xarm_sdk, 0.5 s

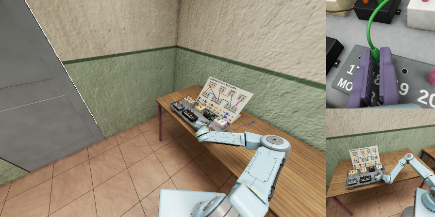R 633 -124 90, 85 -41 -31, -44 -90 0, 9. Base. Camera 24 190 745, 76 5 -64, 6 -100 0
arm.set_servo_cartesian([633.4, -124.4, 89.6, -179.8, -71.8, -26.1])
arm.set_gripper_position(105)
base.move(0.0, 0.0, 0.0)

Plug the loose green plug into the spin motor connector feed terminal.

arm.set_servo_cartesian([633.2, -124.5, 76.4, -180.4, -71.3, -25.5])
arm.set_gripper_position(0)
